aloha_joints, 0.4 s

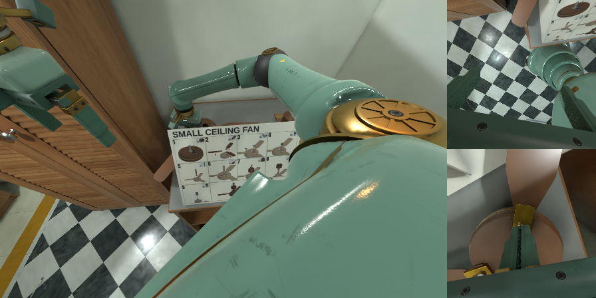R joints 84 43 -100 84 107 -84 -59, 516 -268 891, 0 0 -100, 80 60 0, 2. L joints 120 12 -89 92 153 -117 58, 404 -3 1208, 0 0 -100, -89 -46 0, 110. Torso joints 369. Base. Head -46 54. Camera 106 -52 1395, 40 -42 -81, -72 -70 0
[2.097, 0.202, -1.548, 1.610, 2.679, -2.039, 1.017, 1.00, 1.468, 0.751, -1.747, 1.470, 1.876, -1.474, -1.029, 0.02, 0.369, 0.000, 0.000, 0.000, -0.800, 0.950]

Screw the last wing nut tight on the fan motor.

[2.100, 0.202, -1.548, 1.610, 2.681, -2.040, 1.018, 1.00, 1.537, 0.740, -1.851, 1.470, 1.910, -1.415, -0.133, 0.00, 0.368, 0.000, 0.000, 0.000, -0.799, 0.950]
